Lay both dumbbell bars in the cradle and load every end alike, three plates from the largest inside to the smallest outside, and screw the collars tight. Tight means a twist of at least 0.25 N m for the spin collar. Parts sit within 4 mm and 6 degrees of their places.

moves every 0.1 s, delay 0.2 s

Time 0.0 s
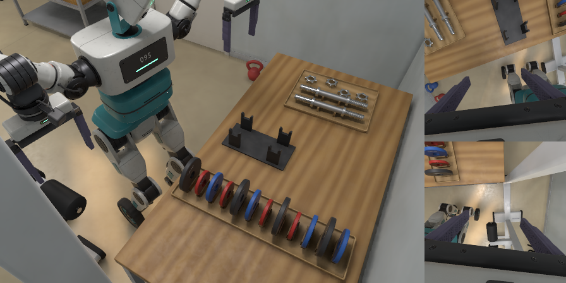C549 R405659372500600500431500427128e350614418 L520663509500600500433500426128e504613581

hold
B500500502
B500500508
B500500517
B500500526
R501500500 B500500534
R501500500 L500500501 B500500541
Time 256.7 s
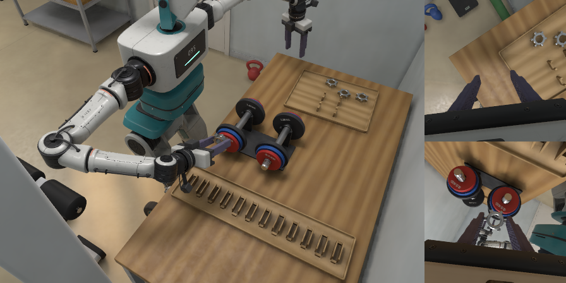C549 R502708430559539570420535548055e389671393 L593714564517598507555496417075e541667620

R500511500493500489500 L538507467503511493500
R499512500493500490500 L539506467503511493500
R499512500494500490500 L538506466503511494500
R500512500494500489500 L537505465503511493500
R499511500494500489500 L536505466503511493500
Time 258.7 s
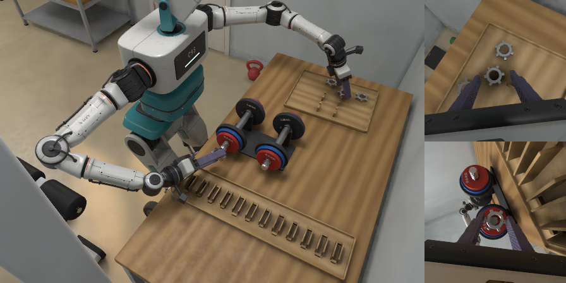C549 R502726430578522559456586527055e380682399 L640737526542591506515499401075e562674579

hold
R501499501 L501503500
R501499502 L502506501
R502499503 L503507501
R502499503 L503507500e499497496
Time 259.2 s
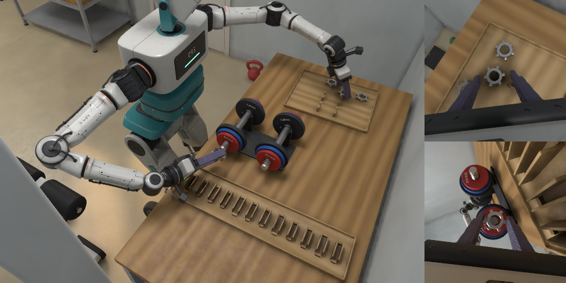C549 R502726431578521559456586527055e380682399 L640738526542591506515499401075e562675578

R502499503 L503507500
R501498502 L504505500
L502505500
L500502500
R500500500
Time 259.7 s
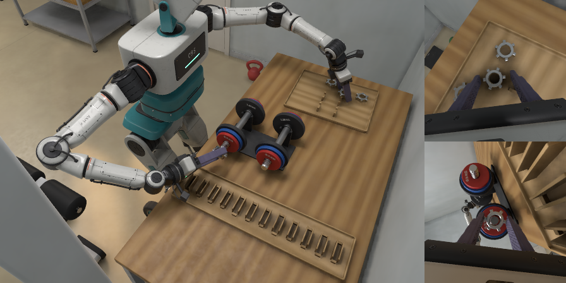C549 R503725432578521559457586527055e380683399 L642741526542591506515499401075e562675577

L500500501500500500460
L500500500500500500460
L500500500500500500460
hold
L500500500500500500460
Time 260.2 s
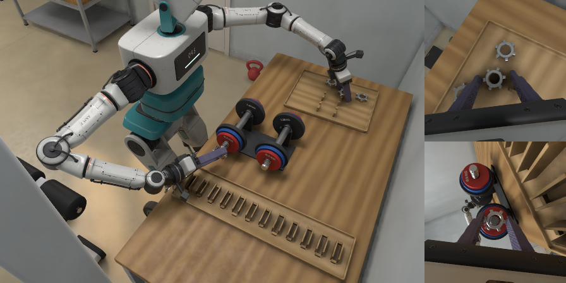C549 R503725432578521559457586527055e380683399 L642741527542591506515499401062e562675577

L500500500500500500490
L500500500500500500490
L500500500500500500490
hold
hold
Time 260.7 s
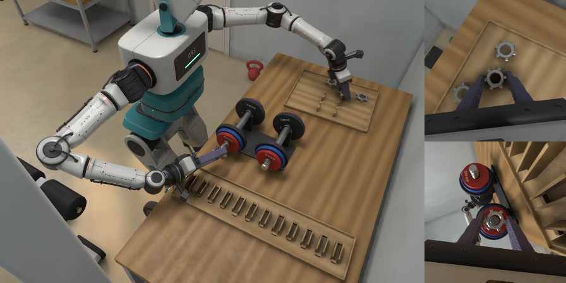C549 R503725432578521559457586527055e380683399 L642741527542590506515500401055e562675577

hold
hold
hold
hold
hold
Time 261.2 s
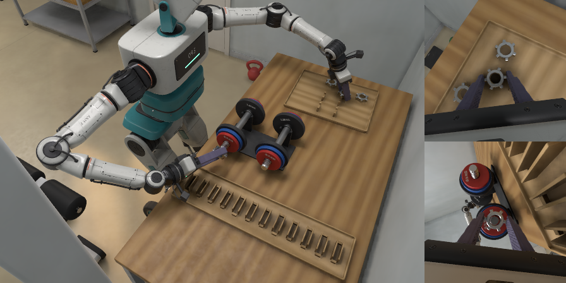C549 R503725432578521559457586527055e380683399 L642741527542590506515500401055e562675577

R501500501
R501500502
R501499503
R501499502
R501500502
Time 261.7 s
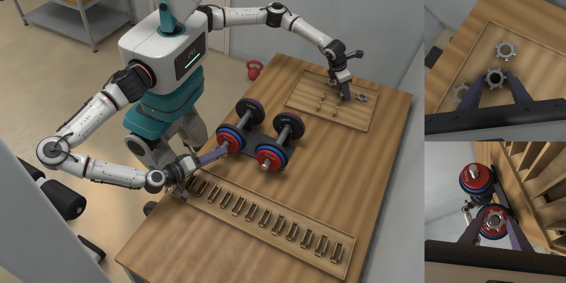C549 R503725433578521559456586527055e381683399 L642741527542590506515500401055e562675577

R501500502
R501500502
R502499502
R501499502
R501500502
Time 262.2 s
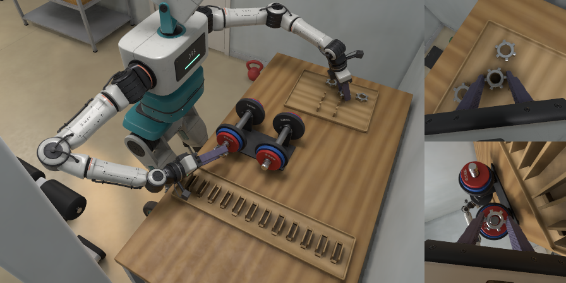C549 R504725434578521559456586527055e381684399 L642741527542591506515500401055e562676577

hold
R501500502
R502500502
R502500502 Le500498498
R501500502
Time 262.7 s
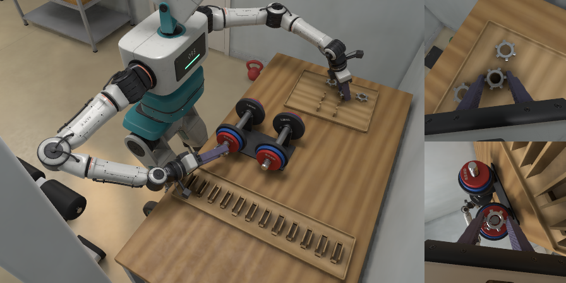C549 R504725435578521559457586527055e381684398 L642741527542590506515500401055e562676577

R500500500
hold
hold
hold
hold
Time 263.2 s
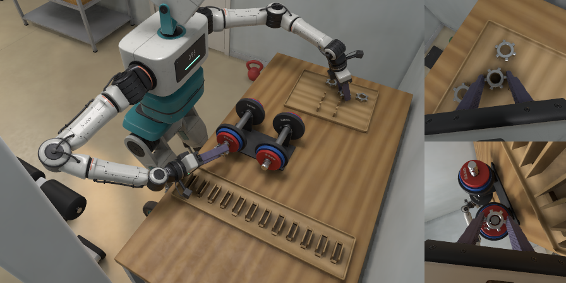C549 R504725435578521559457586527055e381684398 L642741527542591506515499401055e562676577

hold
R500499500
hold
R499498500
R500498501
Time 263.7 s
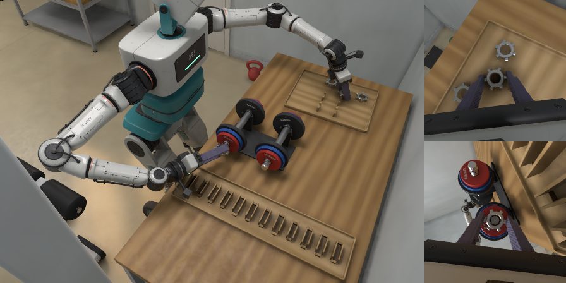C549 R504725435578521559457586527055e381684398 L642741527542591506515500401055e562676577

R500498502500500500500
hold
R500498503
R500498503500500500500
R500499500
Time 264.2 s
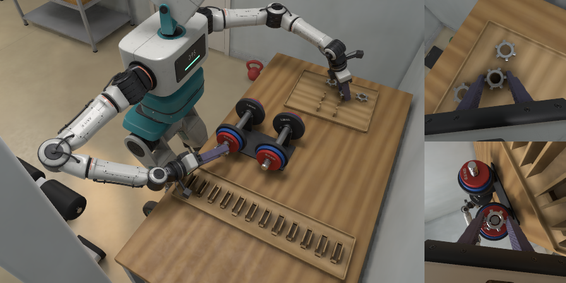C549 R504725435578521559456586527055e381684398 L642741527542590506515500401055e562676577

hold
hold
hold
hold
hold
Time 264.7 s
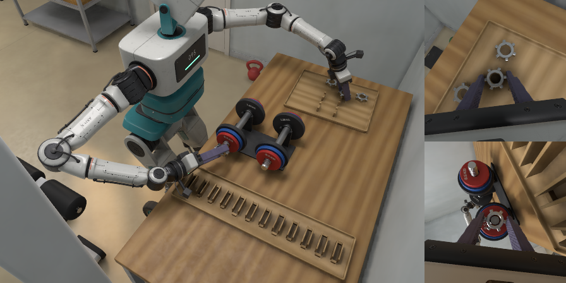C549 R504725435578522558456586527055e381684398 L642741527542590506515500401055e562676577

hold
R500500501502500502500
R500500502504500505500
R500500502506500509500
R500500502507500512500
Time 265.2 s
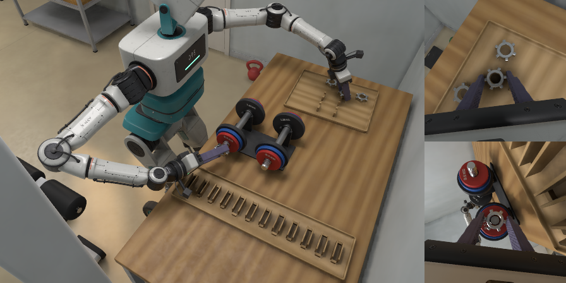C549 R504726435577523559453584529055e382684398 L642741527542590506515500401055e562676577

R500500502508500513500
R500500502508500513500
R500500502508500512500
R500500502508500512500
R500500501509500513500
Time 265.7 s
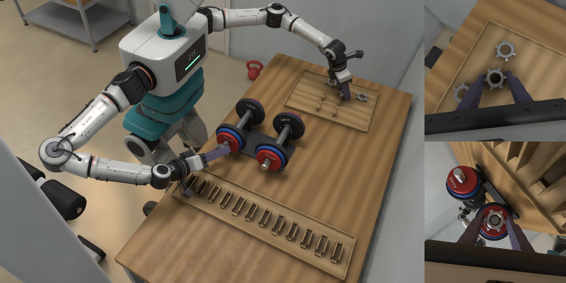C549 R504726435571532563435566539055e385680395 L642741527542590506515500401055e562676577

R500500501509500513500
R500500502508500513500
R500500501508500513500
R500500501509500513500
R500500501509500513500
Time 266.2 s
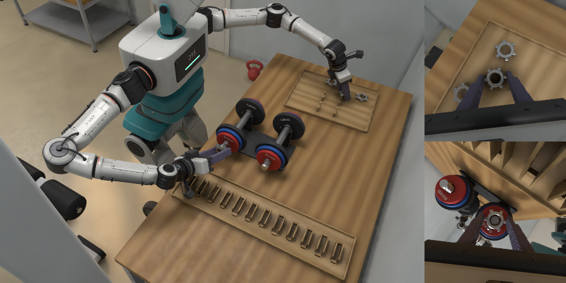C549 R504726435562539568422541547055e390677392 L642741527542591506515500401055e562676577

R500500501508500513500
R500500502508500513500
R500500501508500513500
R500500501508500513500
R500500501508501513500
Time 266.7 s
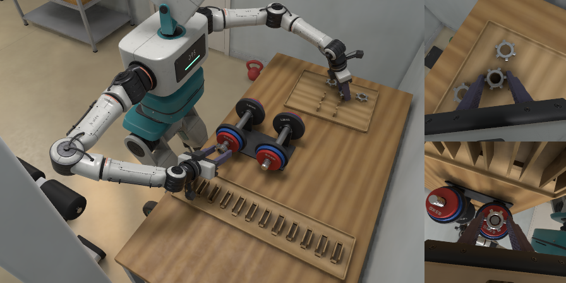C549 R504726436551542575415513551055e398674389 L642741527542591506515500401055e562676577

R500500501508501513500
R500500501508500513500
R500500501508501512500
R500500501508501512500
R500500501508500513500
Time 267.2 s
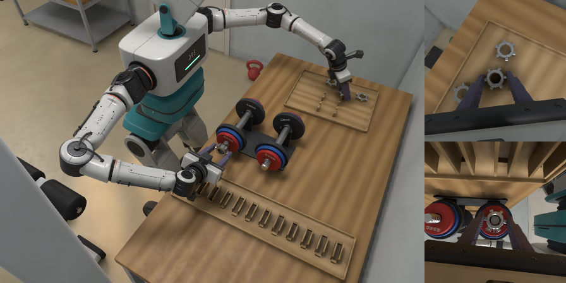C549 R503725436541542581416484551055e405672386 L642741527542591506515500401055e562676577

R500500501508500513500
R500500501508501513500
R500500501508501513500
R500500501508500513500
R501500501508500513500
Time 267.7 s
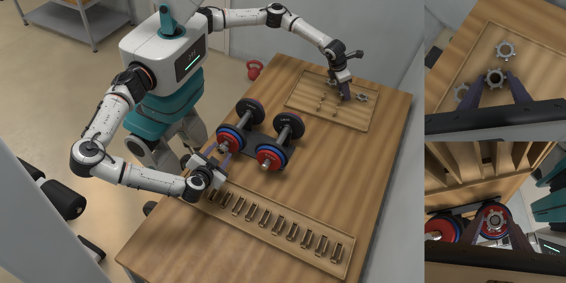C549 R503725436531538587423456547055e414671385 L642741527542591506515500401055e562676577

R500500501507501513500
R500500501507501512500
R500500501508500513500
R501500501508500513500
R501500501507501512500
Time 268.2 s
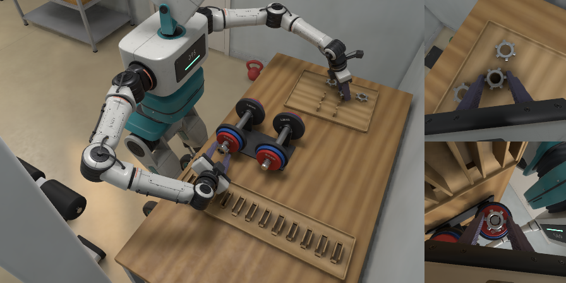C549 R503725436522531592437432538055e419676384 L642741527542591506515500401055e562676577

R500500501507501512500
R500500501508500513500
R501500501506500511500
R501500501504501507500
R501500500502501504500
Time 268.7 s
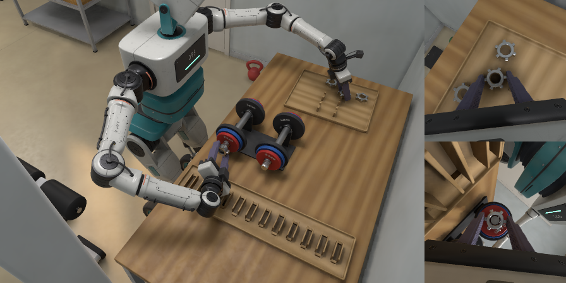C549 R503725436516523596455415527055e423683384 L642741527542591506515500401055e562676577

hold
hold
Re498505501
hold
hold
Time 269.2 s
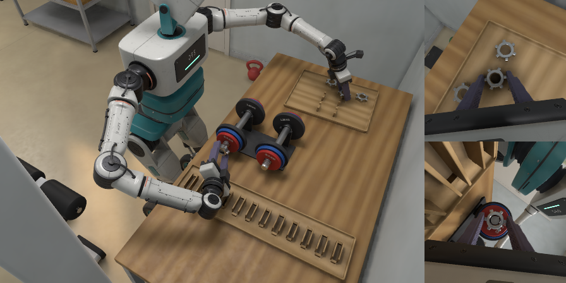C549 R503725436515521597458413526055e424685384 L642741527542591506515499401055e562675577

hold
hold
hold
hold
hold
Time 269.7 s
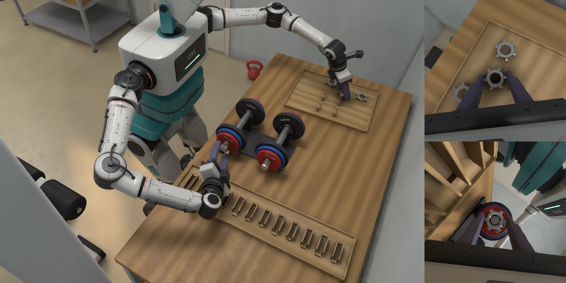C549 R503725436515521597458413525055e423685384 L642741527542590506515500401055e562675577

hold
hold
hold
hold
hold
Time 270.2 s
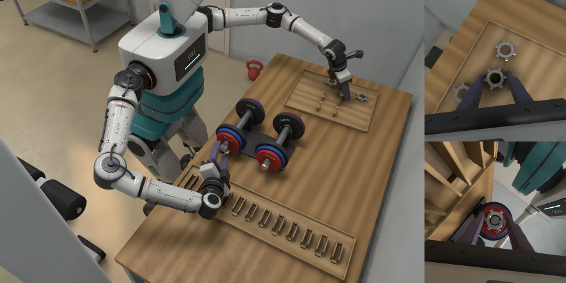C549 R503725436515521597458413526055e423685384 L642741527542590506515500401055e562675577

hold
hold
hold
hold
hold
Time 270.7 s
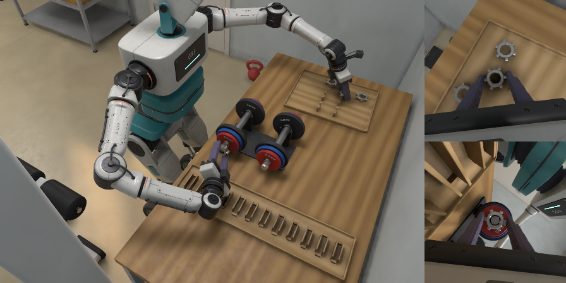C549 R503725436515521597458413526055e423685384 L642741527542590506515500401055e562675577

hold
hold
hold
hold
hold
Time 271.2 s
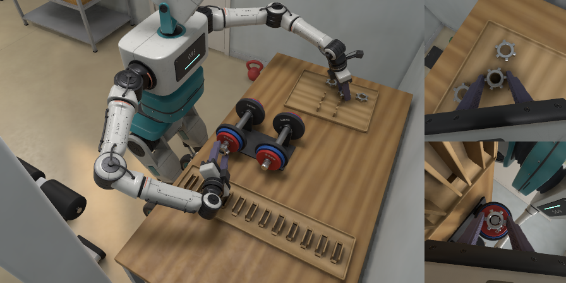C549 R503725436515521597458413526055e423685384 L642741527542590506515500401055e562675577

hold
hold
hold
hold
hold
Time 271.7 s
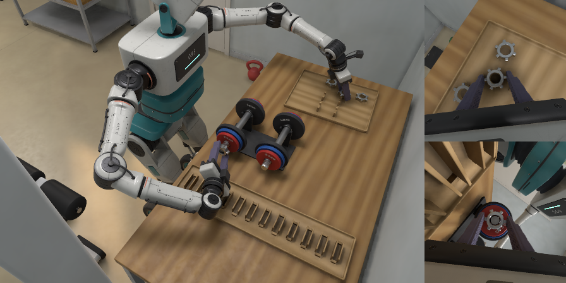C549 R503725436515521597458413525055e423685384 L642741527542590506515500401055e562675577

hold
hold
hold
hold
hold
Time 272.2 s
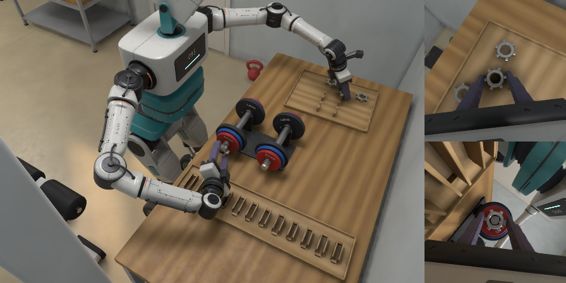C549 R503725436515521597458413525055e423685384 L642741527542590506515500401055e562675577

hold
hold
hold
hold
hold
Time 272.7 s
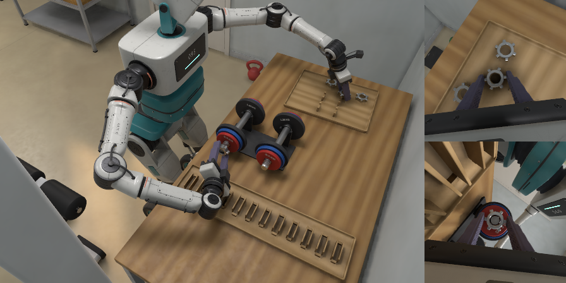C549 R503725436515521597458413525055e423685384 L642741527542590506515500401055e562675577

hold
hold
hold
hold
hold
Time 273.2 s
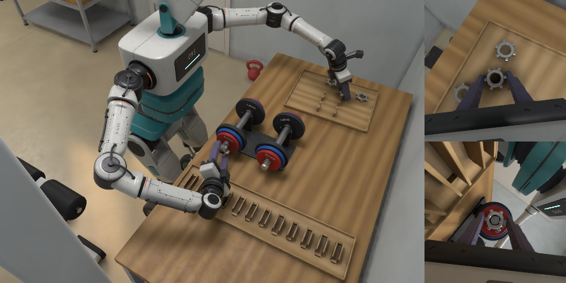C549 R503725436515521597458413525055e423685384 L642741527542590506515500401055e562675577

hold
hold
hold
hold
hold
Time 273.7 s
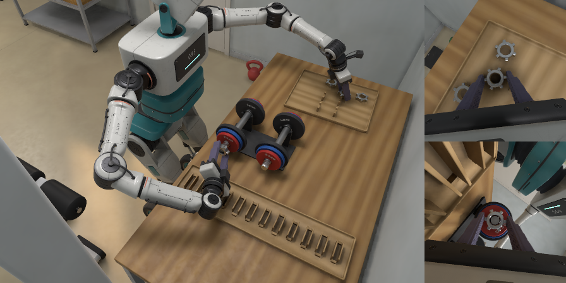C549 R503725436515521597458413525055e423685384 L642741527542590506515500401055e562675577

hold
hold
hold
hold
hold
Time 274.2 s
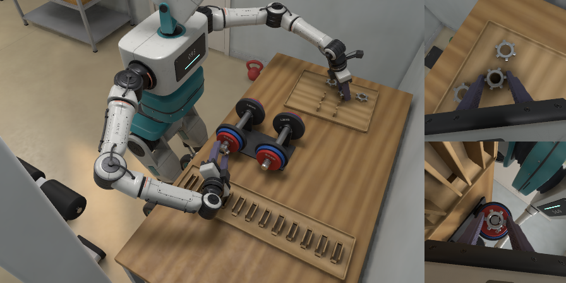C549 R503725436515521597458413525055e423685384 L642741527542590506515500401055e562675577

hold
R501501500500500500515
hold
hold
hold
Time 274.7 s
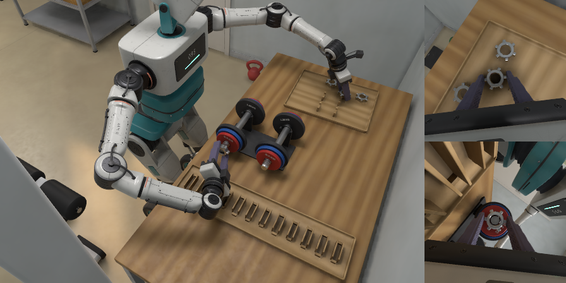C549 R503725436515521597459413525055e424685384 L642741527542590506515499401055e562675577

hold
R499500500
hold
R500500500
hold
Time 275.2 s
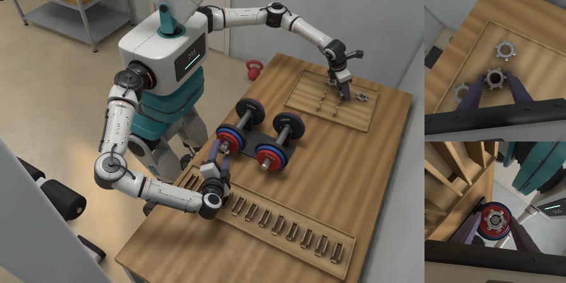C549 R503725436515521597459413525070e424685384 L642741527542591506515500401055e562675577

hold
hold
Re496508501
Re494514502
Re494515503
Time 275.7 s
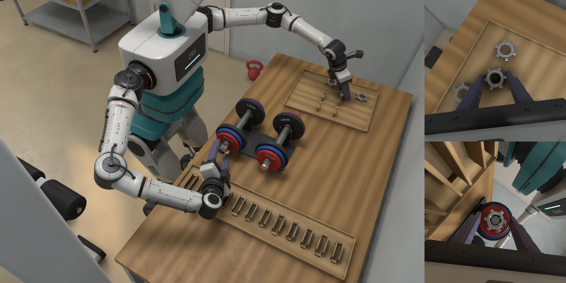C549 R503725436515521597458413526070e423687384 L642741527542590506515500401055e562675577

Re495515503
Re496515504
R500500501500500500500e497515504
Re497515505
R500500500e498517505
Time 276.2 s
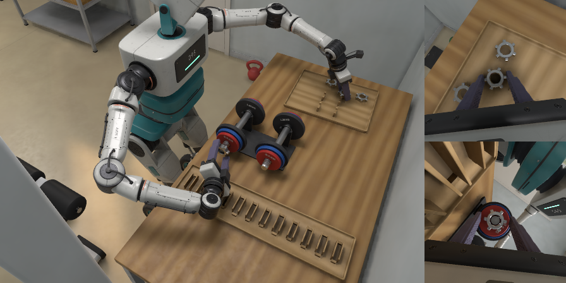C549 R503725437515521596458413526070e421695386 L642741527542591506515499401055e562676577

Re498517506
Re499518506
Re500519507
Re501520508
Re501520509
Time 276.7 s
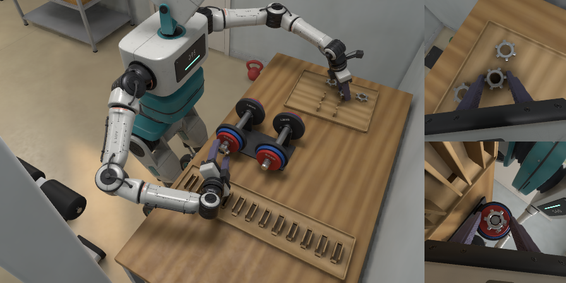C549 R503725436516521596458413526070e420705389 L642741527542590506515500401055e562676577

Re503521511
Re504521512
Re503515509
hold
hold
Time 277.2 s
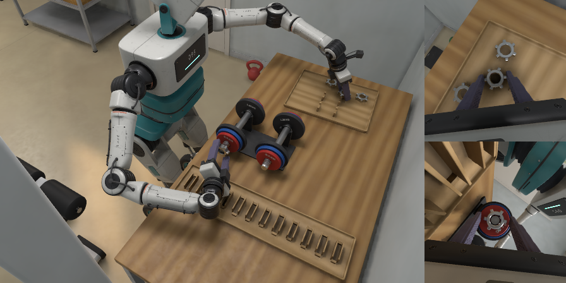C549 R503725436516521596459413526070e422715395 L642741527542590506515499401055e562675577

R500500500e500494501 L500492500e500492500
L500483500
L500476499
L499474499
L497472499
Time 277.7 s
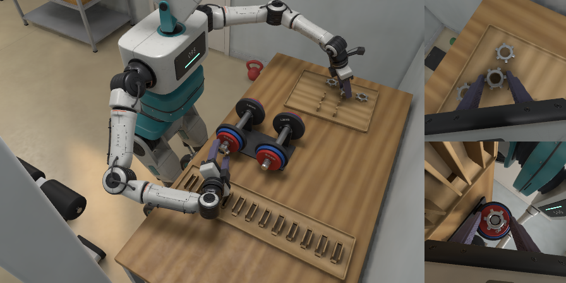C549 R503725437515521597459413526070e422714395 L642735527542591506515499401055e562672577

L494473500500499501500
L490480500500496504500
L486489499500493508500
L480496498499491511500
L476499498499489513500
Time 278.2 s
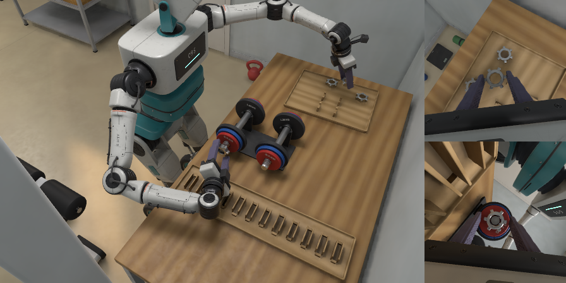C549 R503725436515521597459413526070e422714395 L638724526536593508521500402055e562666576

L474499497499489514500
L473500496499488515500
R500500500498500497500 L472501496499488514500
R500500500496500493500 L472501497500489514500
R500500500493500489500 L472500497500489514500
